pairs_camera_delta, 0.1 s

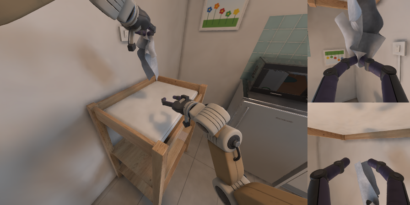R 79 -19 493, -33 -28 90, -94 19 -29, 36, tips 0 -26 146, 0 26 147. L -29 -278 413, 25 -28 93, -97 -15 22, 0, tips 0 8 145, 0 -8 146. Head -10 33. Camera 1304, 0 -84 -55

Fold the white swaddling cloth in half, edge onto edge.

R: position x=-2 y=+3 z=-2 rotation rx=+0.1 ry=-0.4 rz=-0.2 grip=+1 thumb thumb_x=+0 thumb_y=+0 thumb_z=+0 index index_x=+0 index_y=+0 index_z=+0 | L: position x=+0 y=-5 z=-1 rotation rx=+0.8 ry=-0.4 rz=-0.1 thumb thumb_x=+0 thumb_y=-8 thumb_z=-3 index index_x=+0 index_y=+12 index_z=-5
